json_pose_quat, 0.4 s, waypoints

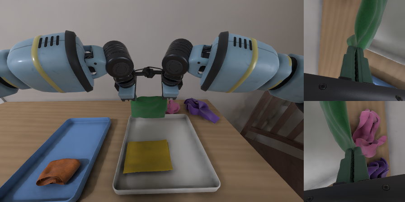R 645 -56 955, 53 6 -85, 85 1 53, 2. L 641 80 950, 52 -5 -85, -85 -1 -52, 2. Base. Head 0 32. Camera 249 0 1177, 85 0 -53, 0 -100 0
{"right": {"position": [0.645, -0.056, 0.955], "rotation": [0.176, 0.670, 0.690, 0.212], "gripper": 0.002}, "left": {"position": [0.641, 0.080, 0.950], "rotation": [0.176, -0.679, 0.681, -0.209], "gripper": 0.002}, "base": [0.000, 0.000, 0.000], "head": [0.000, 0.559]}

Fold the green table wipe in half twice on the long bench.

{"right": {"position": [0.669, -0.058, 0.930], "rotation": [0.178, 0.668, 0.690, 0.215], "gripper": 0.001}, "left": {"position": [0.666, 0.081, 0.920], "rotation": [0.179, -0.680, 0.679, -0.210], "gripper": 0.000}}
